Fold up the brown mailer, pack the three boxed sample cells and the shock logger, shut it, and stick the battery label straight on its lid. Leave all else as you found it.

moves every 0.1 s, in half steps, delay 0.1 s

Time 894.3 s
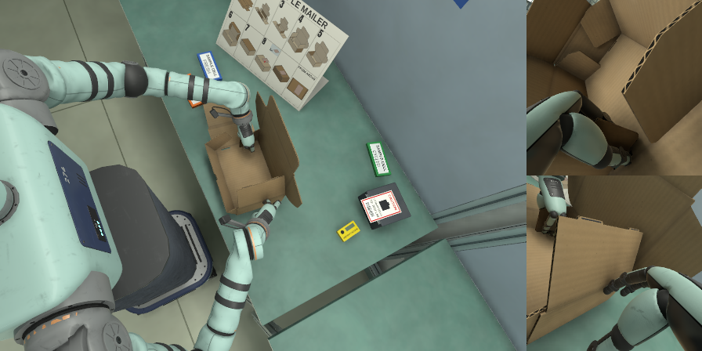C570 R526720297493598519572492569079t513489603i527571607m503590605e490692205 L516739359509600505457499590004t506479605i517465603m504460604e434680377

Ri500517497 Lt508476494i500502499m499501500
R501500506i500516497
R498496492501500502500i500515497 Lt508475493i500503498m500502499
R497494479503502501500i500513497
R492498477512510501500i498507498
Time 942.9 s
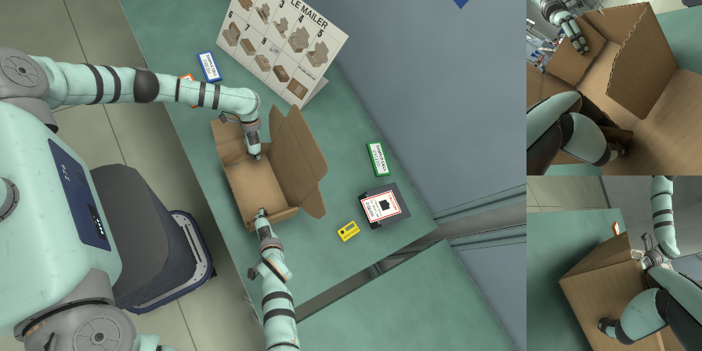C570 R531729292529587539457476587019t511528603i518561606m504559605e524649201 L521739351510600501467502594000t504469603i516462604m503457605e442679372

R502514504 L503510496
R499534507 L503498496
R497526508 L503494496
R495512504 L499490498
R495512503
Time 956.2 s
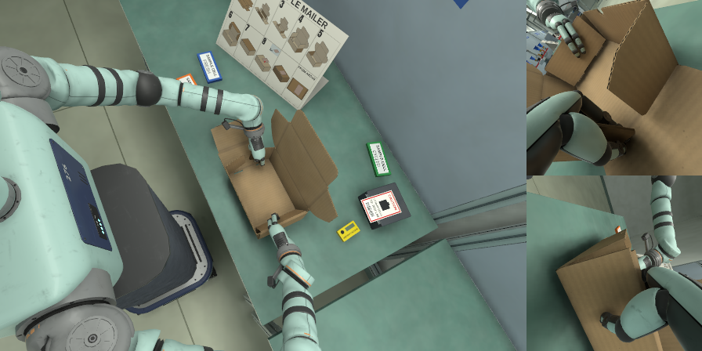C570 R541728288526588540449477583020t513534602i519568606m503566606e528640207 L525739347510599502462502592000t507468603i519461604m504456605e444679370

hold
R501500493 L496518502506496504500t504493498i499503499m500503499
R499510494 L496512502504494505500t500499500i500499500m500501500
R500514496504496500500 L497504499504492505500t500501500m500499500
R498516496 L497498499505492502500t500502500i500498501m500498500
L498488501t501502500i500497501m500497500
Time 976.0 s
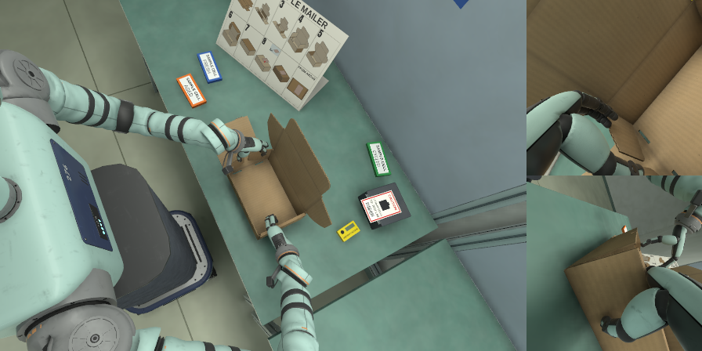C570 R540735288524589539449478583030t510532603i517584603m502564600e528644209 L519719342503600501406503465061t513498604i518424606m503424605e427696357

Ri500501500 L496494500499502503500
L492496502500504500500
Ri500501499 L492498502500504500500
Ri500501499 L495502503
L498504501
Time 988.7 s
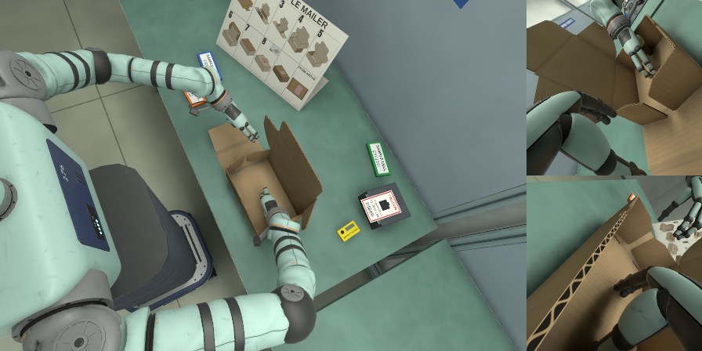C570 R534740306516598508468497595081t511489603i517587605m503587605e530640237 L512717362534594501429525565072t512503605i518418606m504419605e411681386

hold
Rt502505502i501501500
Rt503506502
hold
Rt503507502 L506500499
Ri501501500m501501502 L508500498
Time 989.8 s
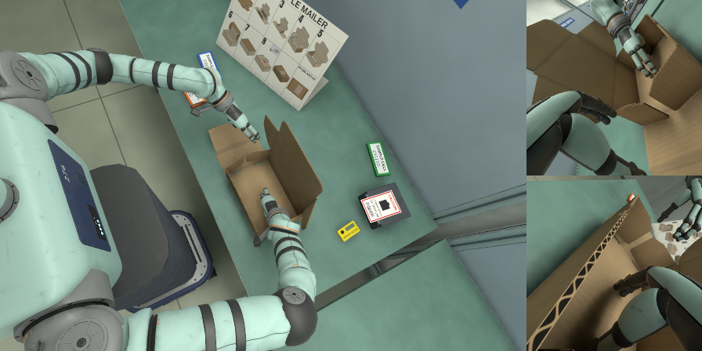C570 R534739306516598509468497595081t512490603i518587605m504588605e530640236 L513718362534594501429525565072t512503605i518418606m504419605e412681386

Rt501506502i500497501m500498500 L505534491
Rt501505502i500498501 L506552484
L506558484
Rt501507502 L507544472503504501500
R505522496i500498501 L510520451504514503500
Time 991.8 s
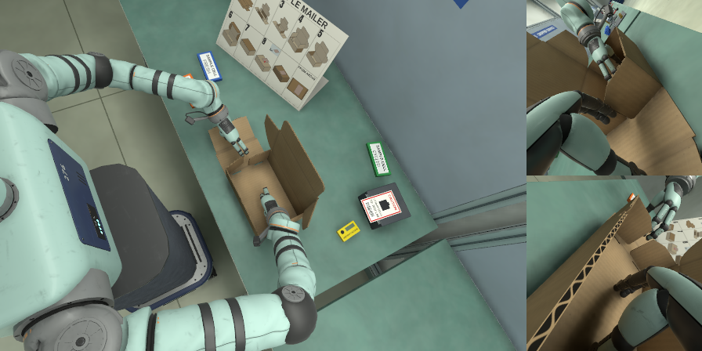C570 R534740306516598508468497595081t511489603i517587605m503587605e530640237 L504730355522597494435519574072t512503605i518418606m503418606e411683384

L514502465496510515500
L543500451
L539500437
L520498431
L500498429
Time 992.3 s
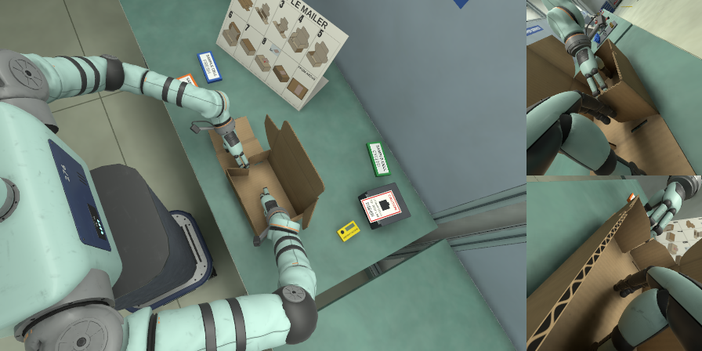C570 R534740306516598508468497595081t511488603i517587605m503587605e530640237 L507731340512599491438515577072t512503605i517419606m504419606e420684381

L489500443i500500499
L493500470
L503500507
L516500548
L511498574i501499500
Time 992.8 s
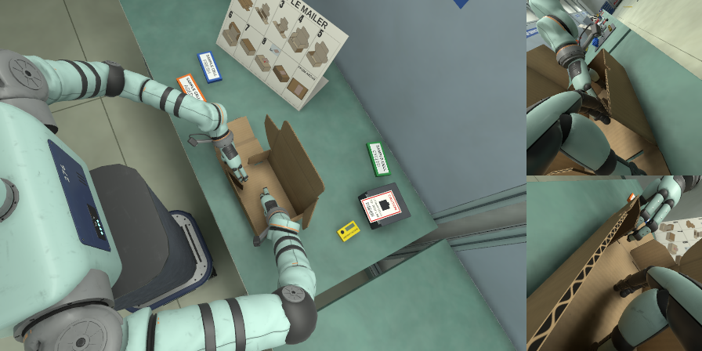C570 R534740306516598508468497595081t511489603i517587605m503587605e530640237 L506731335512599491438515577072t512503605i517419605m504419606e420685380

L491494588e475482527
L474486585501494502500
L464472568501484502500
L461460554502476504500
L462454547502470504500
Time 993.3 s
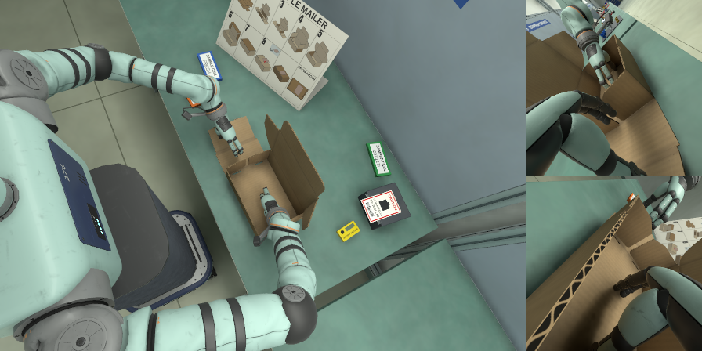C570 R534740306516598508468497595081t511489603i517587605m503587605e530640237 L500726356513599492432514572072t512503605i518418605m504419606e411680388

L464460555500466504500
L461478572496466506500
L461492585494468505500
L460496592494468505500
L467496575494474505500
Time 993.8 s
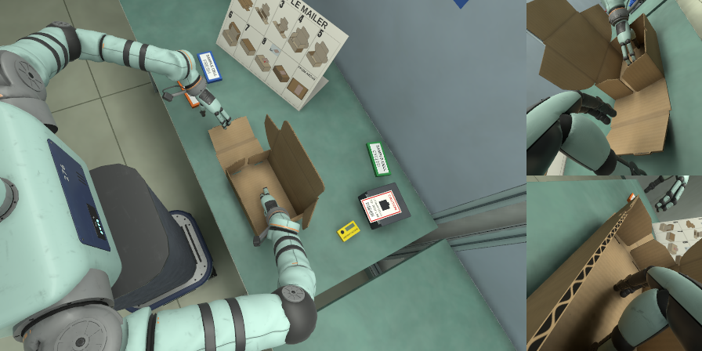C570 R534740306516598508468497595081t511489603i517587605m503587605e530640237 L486719377511599493411513544072t512503605i518418605m504419606e391669396

L486498535496486502500
L502500508
L506500499
hold
hold
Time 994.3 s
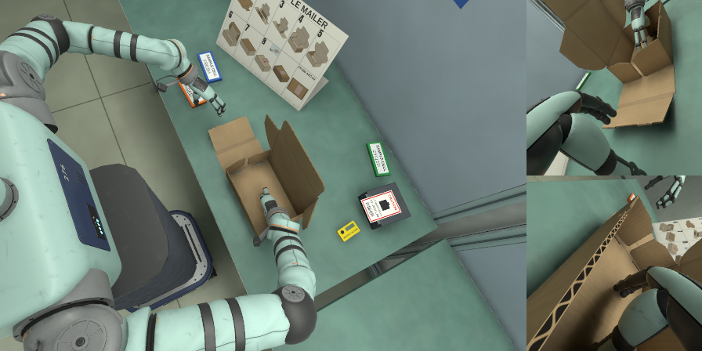C570 R534740306516598508468497595081t511488603i517587605m503587605e530640237 L484719382511599492409513538072t512503605i518418605m504419606e388668396

L501532502494492507500t500502500i499499501m500498500e504520489
L497564504489484514500e506534480
L497576504487482515500i500499500
L500570500489482514500
L513542481490490511500
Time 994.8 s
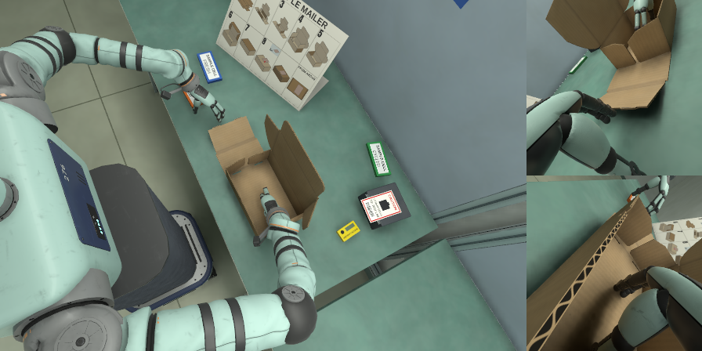C570 R534740306516598508468497595081t511488603i517587605m503587605e530640237 L482732383503599484404507527076t512505605i518417606m504417606e389673393

L528512460488500508500
L529488458487506502500
Rt502506502i501498501 L529472462487508491500
L528464460487512482500
L528464456488514475500
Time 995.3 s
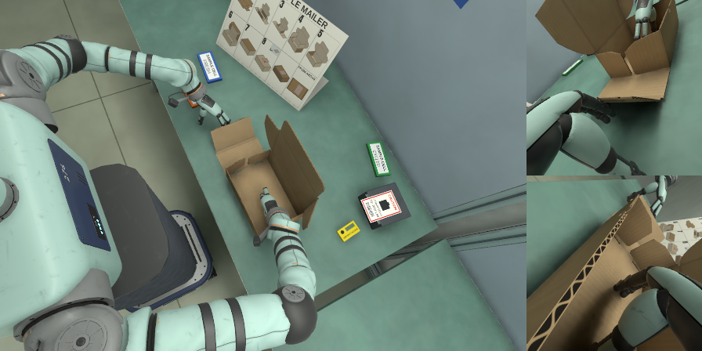C570 R534740306516598508468497595081t511488603i517586605m503587605e530640237 L488732373503596473405511528076t512505605i518417605m504417606e395677391

Rt502508503 L532470450490514474500
L533478444491512476500
Rt502507502 L534486442492512475500
L533492444493512477500
Rt501505502i500499500 L523496465495508485500i501497500
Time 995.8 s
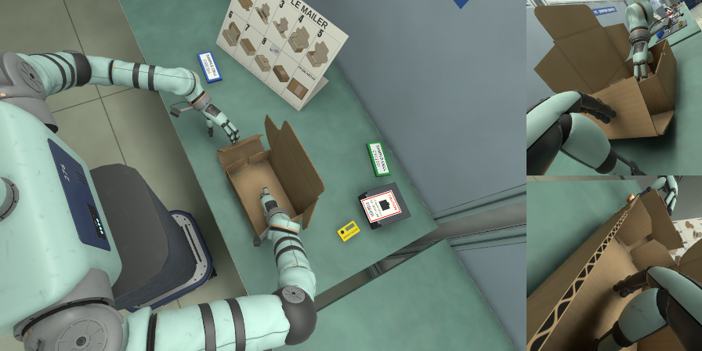C570 R534740306516598509468497595081t511489603i517586605m503587604e530641236 L496725359523590463415537538075t512505605i517418606m504417606e396684385

Rm500500501
Rt502504502i501500500 L505500497
Ri501501500 Li501499499
Rt502504502 L502500504502500504500
L492500521506496513500i501499499
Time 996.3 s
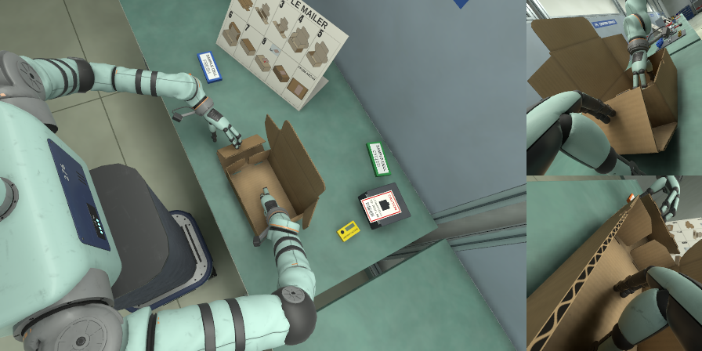C570 R534740306516598509468497595081t511488603i517586605m503587605e530641236 L498725356525589462417541539076t512505605i517416605m504417606e398686382

L481502540509492524500
L478512546512490530500i501500500
L479526541512490530500
L489538527512490530500i501501500
L498544514511490528500
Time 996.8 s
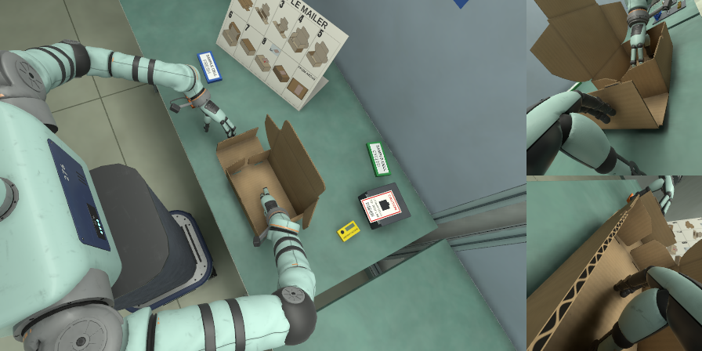C570 R534740306516598509468497595081t511489603i517587605m503587605e530641236 L491731366505596472407515534076t512505605i518416605m504417606e398679389

Rt502503501 L506536495508492523500
L513524481504496514500i500499500
L518502472496502497500
L519484469491506480500i500499500
L515474471489508472500
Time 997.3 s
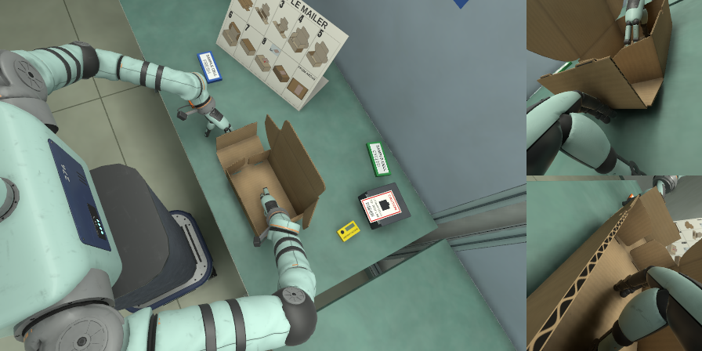C570 R534740306516598509468496595081t511488602i517587605m503587605e530641236 L493735363500596473405508531074t512505605i517419606m504417606e402680389

L514470473487510468500i502495499
L518470472489512468500
L521472470492514469500
L527474463490516469500i502497500
L530476457489518472500
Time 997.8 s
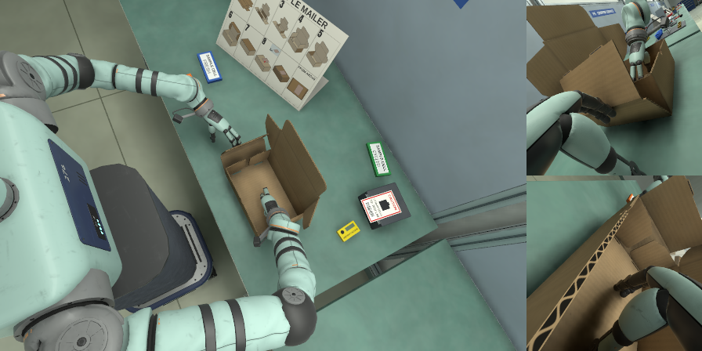C570 R534740306516598509468496595081t511489602i517587605m503587604e530641236 L499727354526588461418541539076t512505605i518416605m504417606e399687382

L535476452493518477500
L536478450500514480500
L533478449503508488500i500498499
L530480451505506496500
L528490451513508498500i499500500m502492500
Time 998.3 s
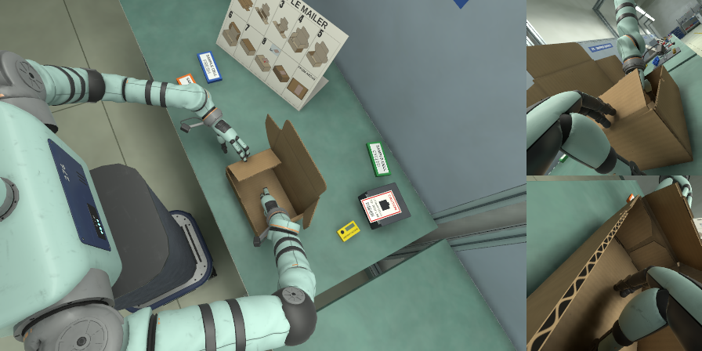C570 R534740306516598509468496595081t511488602i517586605m503586605e530641236 L507720342535583457430553547074t512505605i519415605m502422605e406690376

L526506461522510499500i499502500m502492500
L520514477527512501500
L513520494531512501500
L507518506533514500500m500499500
L506516508532514498500m499500500
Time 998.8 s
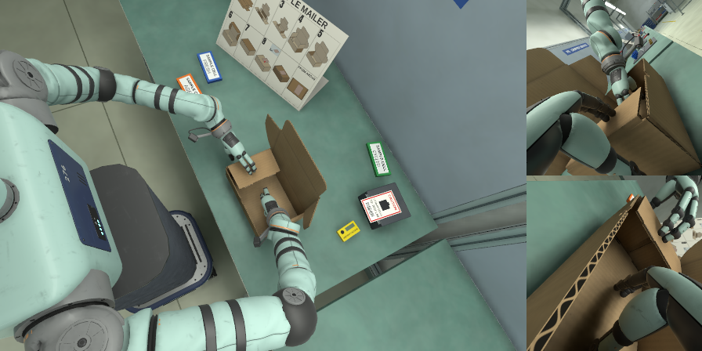C570 R534740306516598509468496595081t511489602i517587605m503587604e530641236 L511724337532591474436541565078t512505605i518416605m504414605e413689377

L508516512532514494500m499501500
L510514513529514491500i500501501m499502500
L509508509516508492500i500502501m500502500
L504504505505502497500m500502500
hold
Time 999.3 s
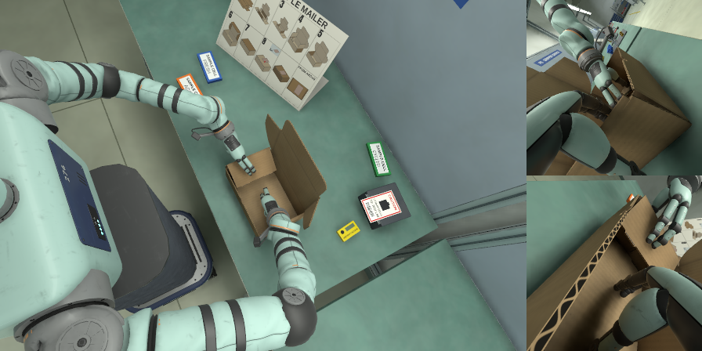C570 R534740306516598509468496595081t511489602i517587605m503587604e530641236 L512727340536593491446528579077t512505605i518415605m503415605e416687379

Li500503501
hold
L508504494503502496500
L517510481508508489500
L519518484510512484500i500502500
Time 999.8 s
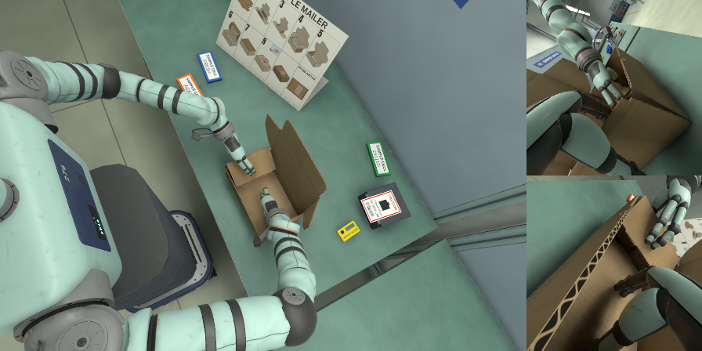C570 R534740306516598509468496595081t511489602i517587605m503587604e530641236 L514728338539592493449528581076t512505605i518417606m503416605e417688378

L513524500508512483500e498514481
L507524510508516485500
L504518514510522489500i500502500
L505510511510518493500
hold
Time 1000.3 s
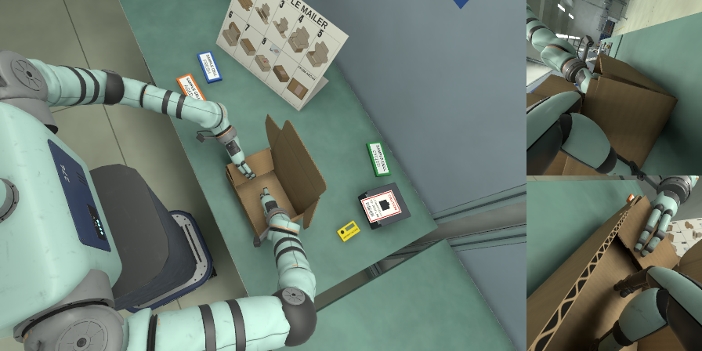C570 R534740306516598509468496595081t511489602i517587605m503587604e530641236 L516733339549587494466526590077t512505605i518416605m503416605e418689375

hold
Li500501501m500501500
Lt502490500i500511501m500514500
Lt503481501m500515501
Lt504468500m499513501
Lt504467496m500517497
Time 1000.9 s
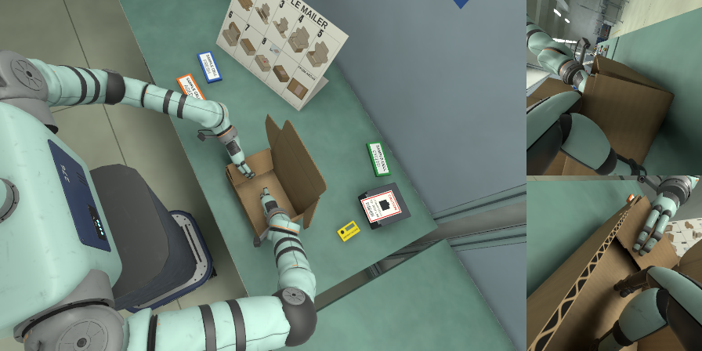C570 R534740306516598509468496595081t511489602i517587605m503587604e530641236 L516733339549587494467525591060t514496606i517422606m503425606e419689376

Lt504467491i500504500m500517496
Lt504469487i500504500m501517496
Lt503469484m501516494
Lt502469483
Lt502469482
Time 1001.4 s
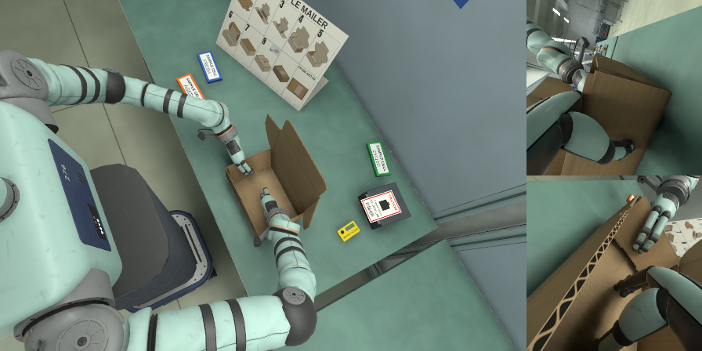C570 R534740306516598509468496595081t511488602i517587605m503587604e530641236 L516733340549587495466525591026t517471604i517429606m504436605e419688376

Lt501470482
hold
hold
L505502496
L505508496
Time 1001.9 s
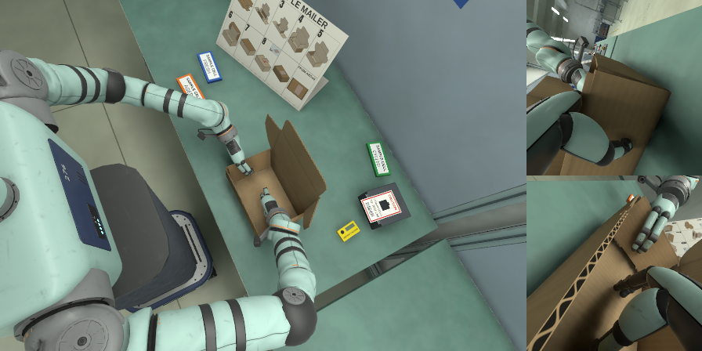C570 R534740306516598509468496595081t511488602i517587605m503587604e530641236 L516733340548587495466524591025t516470603i517429606m504436605e419688376

L504514494
L504520494499502498500
L505524496
L505528496
L505528496
